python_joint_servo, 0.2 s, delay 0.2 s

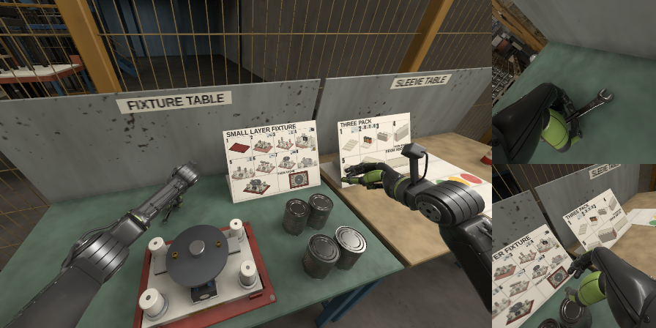R joints 14 52 4 126 41 -68 90, 515 -307 238, 55 60 -58, 74 -68 0, 23, tips 15 28 124, 24 66 126, 6 65 125, -10 41 66, -21 39 59. L joints 55 21 -50 61 13 -106 107, 590 302 4, 1 2 -100, -8 -100 -2, 2, tips 18 -33 106, 19 -58 108, 6 -43 72, -10 -40 64, -21 -39 58. Torso joints 439. Base. Camera 111 -1 583, 80 0 -60, 0 -100 0
right.servo_j([0.242, 0.899, 0.076, 2.195, 0.721, -1.193, 1.569])
right.gripper.move(0.023)
right.move_thumb(0.015, 0.028, 0.124)
right.move_index(0.024, 0.066, 0.126)
right.move_middle(0.006, 0.065, 0.125)
right.move_ring(-0.010, 0.041, 0.066)
right.move_little(-0.021, 0.039, 0.059)
left.servo_j([0.958, 0.361, -0.875, 1.064, 0.226, -1.851, 1.859])
left.gripper.move(0.002)
left.move_thumb(0.018, -0.033, 0.106)
left.move_index(0.019, -0.058, 0.108)
left.move_middle(0.006, -0.043, 0.072)
left.move_ring(-0.010, -0.040, 0.064)
left.move_little(-0.021, -0.039, 0.058)
torso.move(0.439)
base.move(0.000, 0.000, 0.000)

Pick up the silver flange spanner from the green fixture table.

right.servo_j([0.241, 0.899, 0.076, 2.195, 0.721, -1.193, 1.568])
right.move_index(0.024, 0.066, 0.125)
right.move_middle(0.007, 0.066, 0.125)
right.move_little(-0.022, 0.039, 0.059)
left.servo_j([0.969, 0.369, -0.868, 1.087, 0.231, -1.879, 1.849])
left.gripper.move(0.000)
left.move_thumb(0.018, -0.038, 0.104)
left.move_index(0.020, -0.052, 0.106)
left.move_middle(0.006, -0.043, 0.069)
left.move_ring(-0.010, -0.040, 0.060)
left.move_little(-0.021, -0.040, 0.054)
